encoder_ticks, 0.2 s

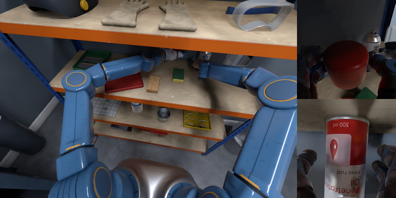R joints 19 54 31 82 -135 36 11, 756 -207 59, 89 -13 -44, 15 99 0, 91, tips 0 -58 116, 15 56 118, -16 55 118. L joints 28 70 66 84 -1 -9 12, 710 -39 162, 75 -66 -5, -67 -75 0, 58, tips 0 41 115, 16 -40 117, -15 -40 117. Torso joints 5. Camera 55 13 534, 60 10 -79, 17 -99 0
2264,2659,2406,2976,512,2460,2177,91,0,-58,116,15,56,118,-16,55,118,2365,2847,2802,3007,2036,1941,2185,58,0,41,115,16,-40,117,-15,-40,117,5

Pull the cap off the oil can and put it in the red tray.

2285,2619,2426,3063,487,2497,2217,101,0,-63,116,15,62,118,-16,61,118,2455,2827,2818,3086,2029,1933,2186,44,0,20,110,16,-23,113,-15,-23,113,4
